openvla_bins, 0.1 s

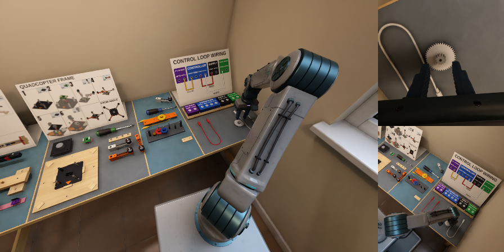R 302 -53 827, 0 66 75, -99 10 -8, 33. Base. Camera 643, 0 -66 -75

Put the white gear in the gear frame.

128 132 132 128 127 127 77 128 128 128
